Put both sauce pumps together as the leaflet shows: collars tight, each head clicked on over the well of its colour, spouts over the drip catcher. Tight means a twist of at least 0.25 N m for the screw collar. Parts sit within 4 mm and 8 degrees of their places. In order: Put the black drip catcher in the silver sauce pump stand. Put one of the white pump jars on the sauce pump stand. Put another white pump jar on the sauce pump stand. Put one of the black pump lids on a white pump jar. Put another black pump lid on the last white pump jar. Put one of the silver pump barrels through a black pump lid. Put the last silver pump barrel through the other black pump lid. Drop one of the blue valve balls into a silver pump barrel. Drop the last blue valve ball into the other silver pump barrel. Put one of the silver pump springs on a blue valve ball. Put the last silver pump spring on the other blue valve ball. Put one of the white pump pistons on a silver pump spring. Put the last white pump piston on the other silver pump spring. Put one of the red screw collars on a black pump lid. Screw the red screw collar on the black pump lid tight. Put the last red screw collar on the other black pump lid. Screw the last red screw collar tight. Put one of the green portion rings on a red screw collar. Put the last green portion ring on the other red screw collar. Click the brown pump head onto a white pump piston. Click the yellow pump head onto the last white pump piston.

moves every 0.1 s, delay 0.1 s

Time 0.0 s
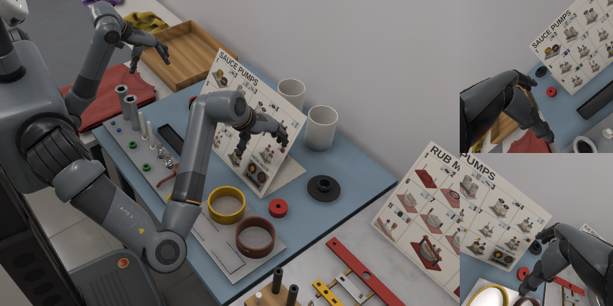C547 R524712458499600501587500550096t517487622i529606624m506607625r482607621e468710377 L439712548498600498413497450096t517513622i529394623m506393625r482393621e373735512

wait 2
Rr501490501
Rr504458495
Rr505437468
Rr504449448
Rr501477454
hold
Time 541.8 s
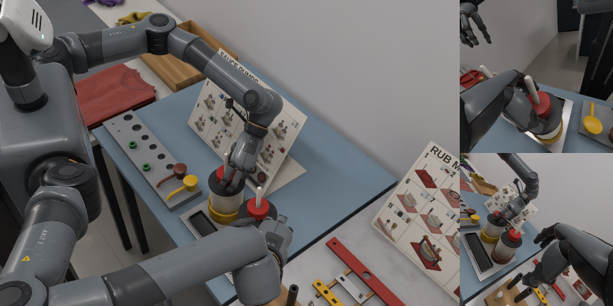C547 R524702373502596528541474587072t516502623i528591625m506591624r487540566e437635308 L504728447462592507513498599071t517497623i528410625m506410625r487459566e457662515

L500500500500496500500
L500499500500492500500
L499500501500487499500
L499500502500484499500
L499500502500482500500
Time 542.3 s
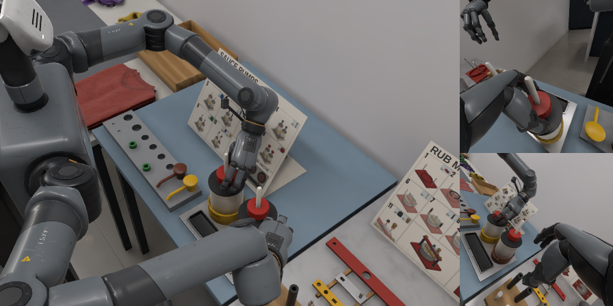C547 R524702373502596528541474587072t516502623i528591625m506591624r487540566e437635308 L504728447462592501496497600071t517497623i528410625m506410625r487459566e454661521

L500499501499482500500
L500500501499482500500
L499500501500481500500e486489515
L499500501500481500500
L499499501500482500500
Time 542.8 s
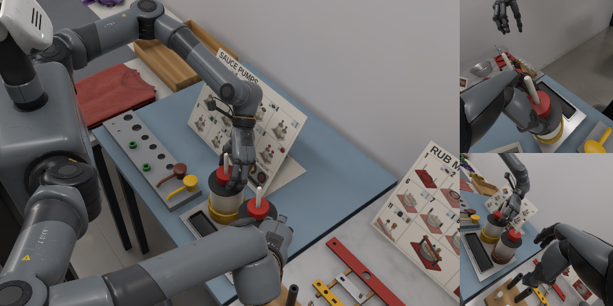C547 R524702373502596528541474587072t516502623i528591625m506591624r487540566e437635308 L504728447463592489465497594071t517497623i528410625m506410625r487459566e448658528

L499500502500482500500
L500500502500482499500e490481508
L499500501500482499500
L499500501500482500500
L499500501500482500500
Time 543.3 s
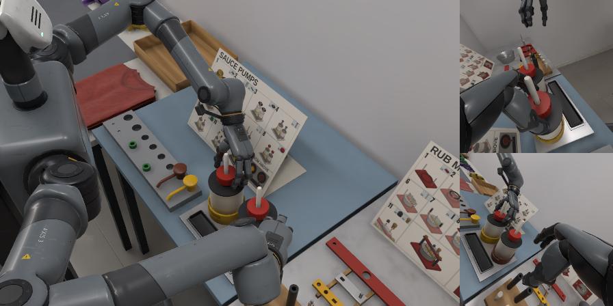C547 R524702373502596528541474588072t516502623i528591625m506591624r487540566e437634308 L503728448470592476433497574071t517497623i528410625m506410625r487459566e442647533

L500500501500482500500
L500500501500485500500e502461485
L499500500500488500500e502467485
L499499500500490500500e497492500
L497500499500489501500
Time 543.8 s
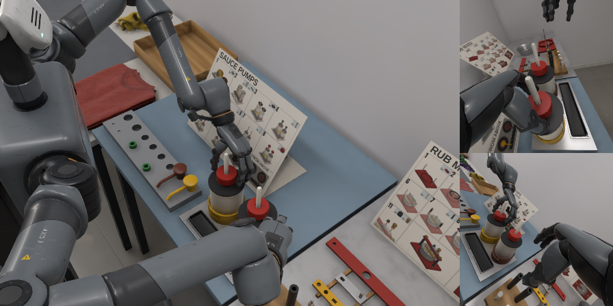C547 R524702373502596528541474587072t516502623i528591625m506591624r487540566e437635308 L503728447477593470417497556071t517497623i528410625m506410625r487459566e442633528

L498501501500485500500
L499501503499482499500
L500499503499481499500
L500499500500481500500
L499499498500482500500e494522505
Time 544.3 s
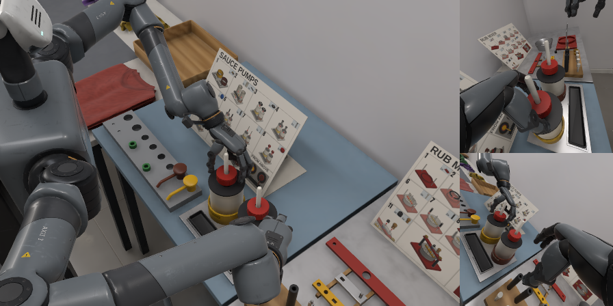C547 R523702373502596528541474588072t516502623i528591625m506591624r487540566e437634308 L502728448486592464405497530071t517497623i528410625m506410625r487459566e434651539

L499500498500482500500
L499500500500481499500
L499500501500482499500
L499500500500482500500
L499500499500482500500e507510495
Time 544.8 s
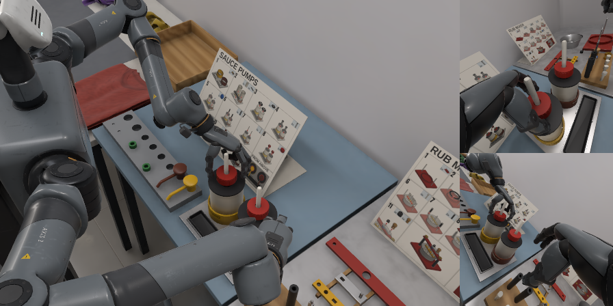C547 R523702373502596528541474588072t516502623i528591625m506591624r487540566e437634308 L502728447501592462400497492071t517497623i528410625m506410625r487459566e433663540

L498500498500482500500
L499500499500482500500
L499500499500482500500
L498501500500482500500
L498500500501482500500e514508487
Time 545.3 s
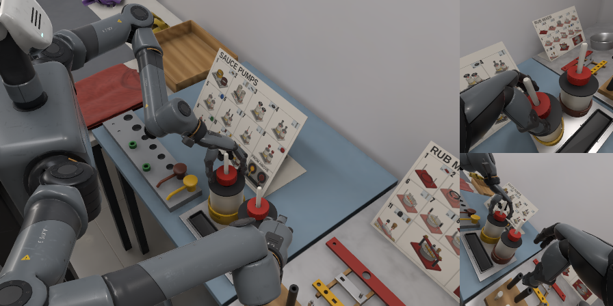C547 R524702373502596528541474587072t516502623i528591625m506591624r487540566e437635308 L502728447513592464409497459071t517497623i528410625m506410625r487459566e438669536

L499500499501482500500
L499500499500482500500
L499500499500483500500e514509486
L499500500501486500500
L499500500501489500500
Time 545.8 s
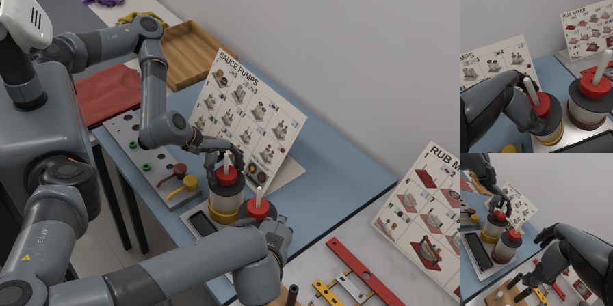C547 R524702373502596528541474587072t516502623i528591625m506591624r487540566e437635308 L501728446523592469424497435071t517497623i528410625m506410625r487459566e444673530

L499500500500493500500
L499500499500496500500
L500500500
hold
hold
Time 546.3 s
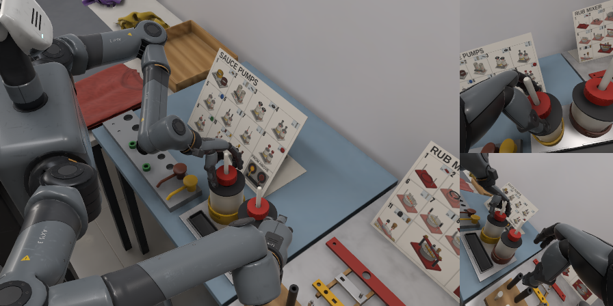C547 R524702373502596528541474587072t516502623i528591625m506591624r487540566e437635308 L501728446526592472431498428071t517497623i528410625m506410625r487459566e447675527

hold
Lt500493500i499506500m500505499
hold
Lt500494500m500505500
Lt500494500i499505500m500505500
Li499505500m500505500
Lt500495500i500505500m500505500
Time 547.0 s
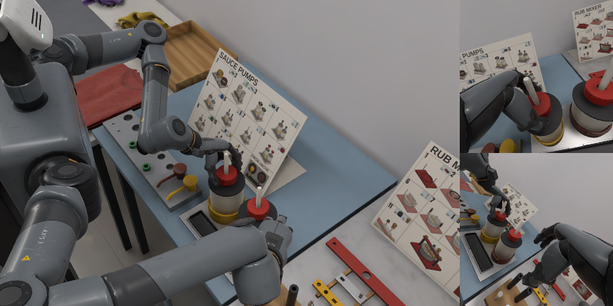C547 R524702373502596528541474587072t516502623i528591625m506591624r487540566e437635308 L501728446526592472431498428057t517490623i527416625m506416624r487459566e447675527

Lt500501500i500505500m500505500
Li500505500m500505500
Lt500499500i500501500m500499500
Lt500491500i500501500m500501500
Lt501484499i500503499m500503499r500500497
